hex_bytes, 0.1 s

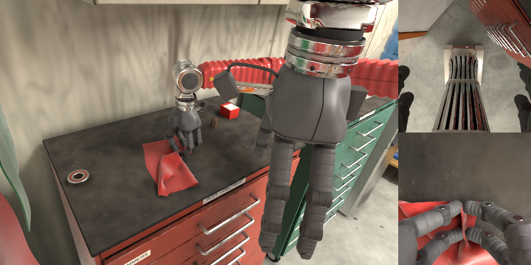R -14 467 642, 0 100 0, 76 0 -64, 0, tips 18 -9 143, 18 5 142, -18 7 142, -18 -8 142. L 111 213 227, 0 100 0, 14 0 99, 126, tips 18 74 147, 18 -74 147, -18 -74 147, -18 74 147. Camera 479, 4 53 85, 100 -7 0

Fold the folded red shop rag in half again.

7F28077C37FF8007E4FFF8008008008008008008007F47F7800800800800800800800800800000800800800800800800800800800800800800
